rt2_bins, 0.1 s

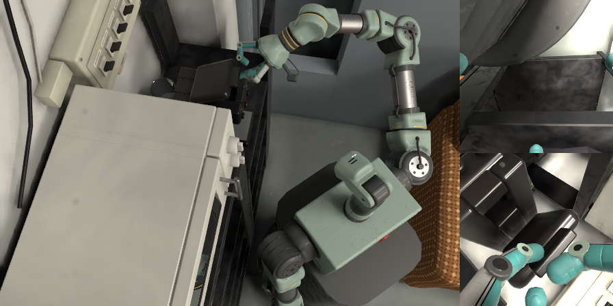R 499 33 1429, 19 83 -53, 12 52 85, 9, tips 0 0 147, 16 9 109, -17 9 108. L 49 242 469, 12 1 -99, -94 32 -11, 142, tips 0 82 147, 71 -41 147, -71 -41 147. Camera -36 332 2484, 32 -13 -94, -55 -83 -7

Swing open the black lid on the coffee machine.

0 129 128 129 128 128 128 236 128 128 128 128 128 128 128 128 128 128 128 128 128 128 128 0 128 128 128 128 128 128 128 128 128
